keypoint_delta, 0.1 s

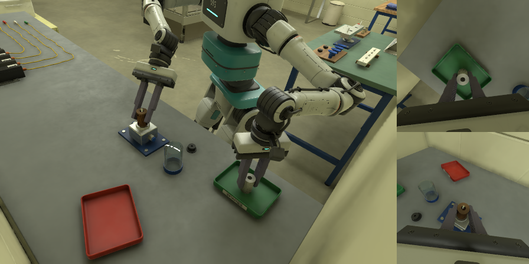R -132 475 615, -22 69 -68, -95 0 31, 32. L 190 533 434, 0 100 0, -98 0 -18, 32. Base. Camera 1417, 6 64 76, 100 -10 0

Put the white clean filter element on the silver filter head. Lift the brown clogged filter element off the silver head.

R500500500496500501504500499 L500500500504500500495500499 B500500500
